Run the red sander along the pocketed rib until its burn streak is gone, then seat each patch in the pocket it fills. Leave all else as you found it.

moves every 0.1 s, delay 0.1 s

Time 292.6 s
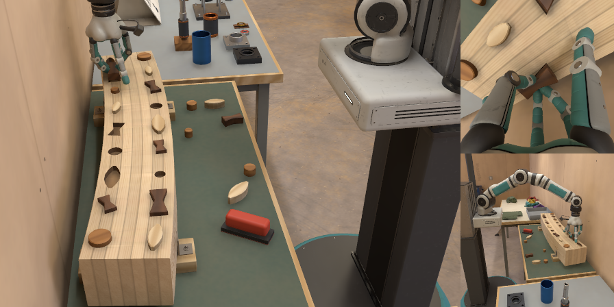C534 R420663597501600500403501476014t500483646i595469643m507511645r492512645l404469643e511561572

R501504500m503485493r497488495
R501504500
R501504500
R501504500
R501503500m504485494r496488496
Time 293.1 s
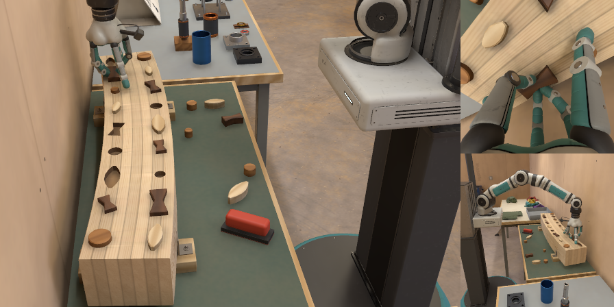C534 R420666597500600500403501476014t500483646i595469643m507511645r492512645l404469643e510562572

hold
hold
R501500500t500513492i504499498m502490496r498492497l497499498
R501499500t500504498i501500499m501497499r499497499l499500499
Rt500499500i499500500m501500500r499500500l499500500
Ri499500501m501500500r499501500
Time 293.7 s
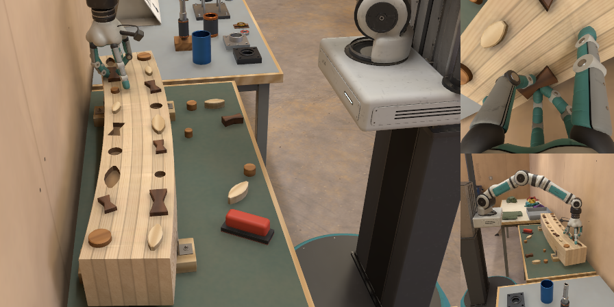C534 R420666597501600500403501476016t500482646i595469643m507512645r492513645l406469644e510563572

Rt500499500m501500500l498499499
Rm501501500r499501500
Rt500497500i502499499m504504500r497503500l497499498
R501497500t500492500i508497494m508508500r493507500l493498495
R501488500t500488500i512496491m510510501r491509501l488496491
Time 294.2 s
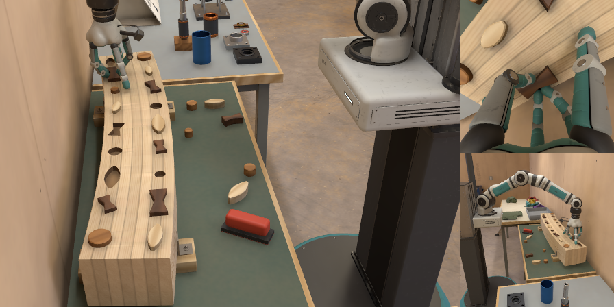C534 R420666597501600500403501476025t500478646i598468641m511516645r489517645l403468642e510562572

R503479501t500492500i508498494m506507501r494506501l490497493
R510484509t500497500i512496490
R516496516l495499496
R513506513t500501500l494498495
R505510505i506498494l494498495
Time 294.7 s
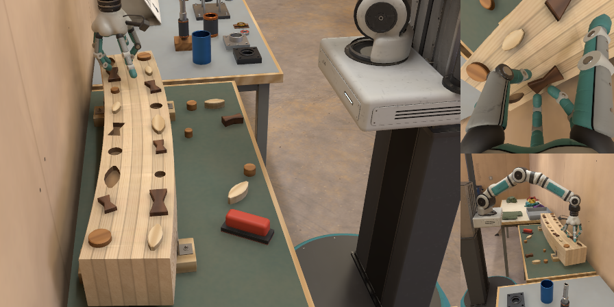C534 R424661602500600500403500476041t500471647i609464633m516523646r484523646l391465633e513558574

R501508500i504499496
hold
R502495499
R503490500
R510484503500498500500
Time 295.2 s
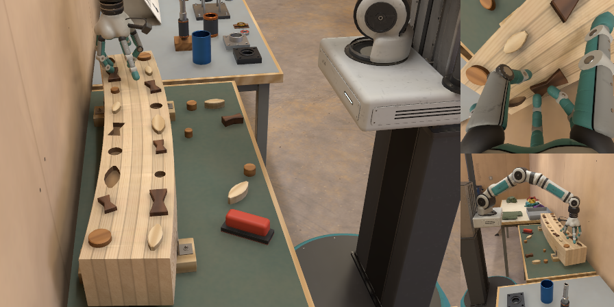C534 R424662602500600500403500476040t500472646i609464633m516523646r484522646l388463629e514558574

R520484507500495500500
R533488511500486500500
R543495514500477500500
R548502515500472500500
R549508514500470500500
